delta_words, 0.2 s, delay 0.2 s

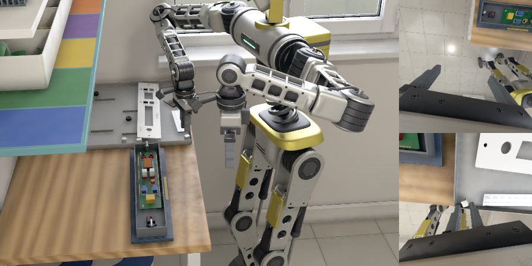R -54 1016 1781, 1 100 0, -41 1 91, 20. L 68 756 1213, 0 100 0, 4 0 100, 110. Base. Camera 1075, 0 51 86, 100 1 0

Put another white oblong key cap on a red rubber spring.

R right 1 down 7 tipaway 0 L right 0 B500500500
